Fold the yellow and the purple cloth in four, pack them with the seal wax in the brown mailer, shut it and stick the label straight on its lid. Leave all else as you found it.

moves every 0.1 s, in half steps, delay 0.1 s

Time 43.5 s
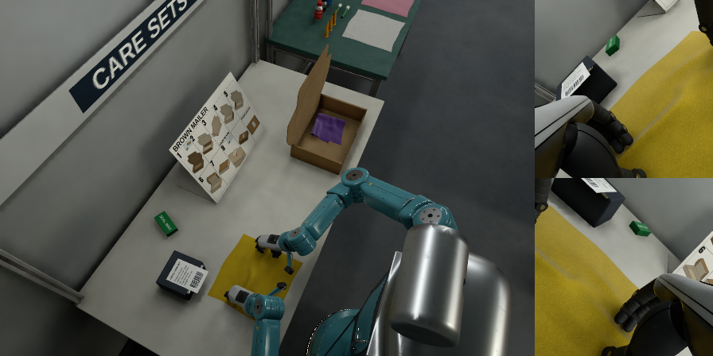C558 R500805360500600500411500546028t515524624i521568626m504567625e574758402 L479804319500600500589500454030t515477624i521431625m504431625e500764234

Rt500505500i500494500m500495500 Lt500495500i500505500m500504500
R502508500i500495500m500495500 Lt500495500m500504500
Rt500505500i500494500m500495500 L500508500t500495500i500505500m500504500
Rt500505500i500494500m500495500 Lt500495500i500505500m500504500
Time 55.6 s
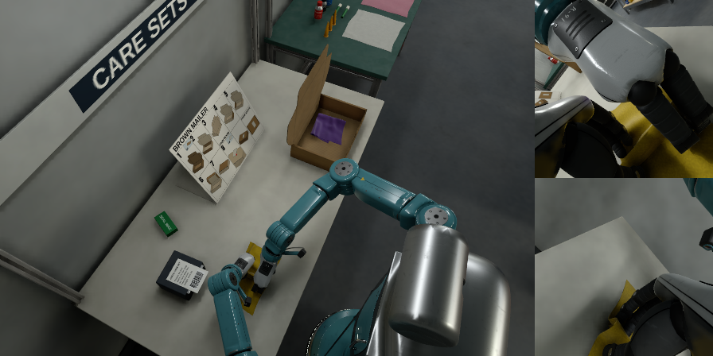C558 R496804334490599505452500412021t515527625i521567625m504559625e561743401 L480804344491599506453501412023t515474624i521432625m504438626e494752255

R502510502t501506500i500495500m500495500 L498512496t500495500i500505500m500506500
R502510502t501506500i500493500m500494500 Lt500495500i500506500m500506500
Rt500506500i501493500m500494500 L498512496t500495500i500506500m500506500
Rt500506500i501494500m500494500 Lt500495500i500506500m500506500
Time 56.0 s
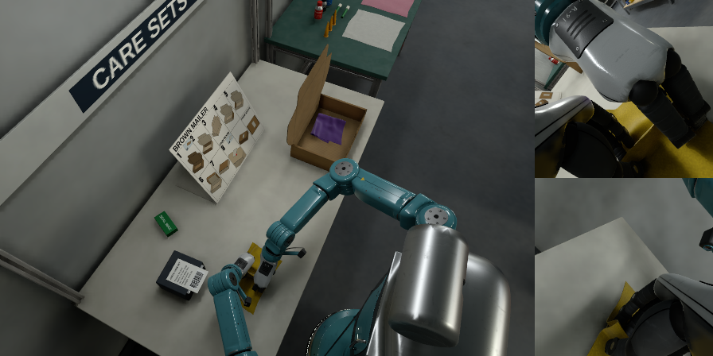C558 R496804334490599505453500412009t515533625i521562626m504553626e561743401 L480804344491599506453501412012t515468624i521436626m504445626e494752255

Rt500507499i500493499m500495499 Lt500495500i500506500m500506499
Rt501508499i500494500 L498512496t500494500i500507500m500506499
Rt501504499i500494500m500497499 Lt500493499i500502499
Rt501511497i500495498m501495498 Lt500495499i500504499m500503499
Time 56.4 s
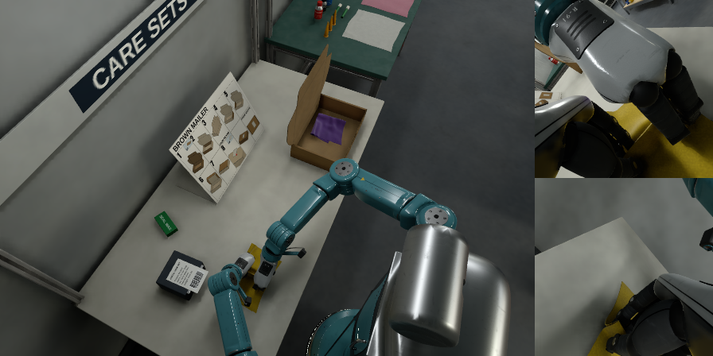C558 R496804334490599505453500412002t514536626i521556626m504550627e561743401 L480804344491599506453501412005t516466625i521442626m504449627e494752255

Rt503524491i499487494m501490495 Lt501483494i500511496m500508496
Rt504535485i498480490m502487493 L498510496t502472488i499518493m501512494
Rt505538482i498478489m502485492 Lt504465483i498521490m502514492
hold
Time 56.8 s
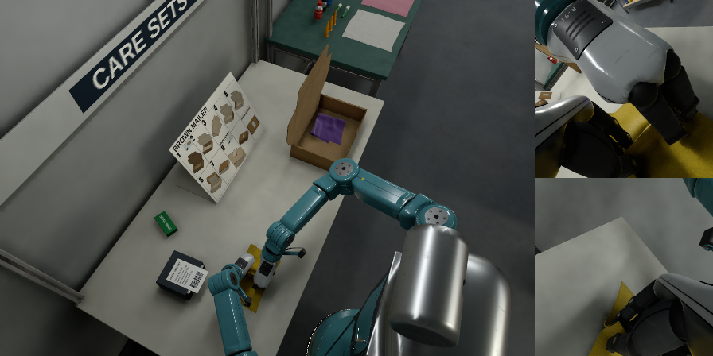C558 R496804334490599505453500412000t514537625i521554626m502550627e561743401 L480804344491599506453501412000t516464625i521447625m503450627e494752255

Rm504486492
L498510498
hold
hold
R504482502 L496482498
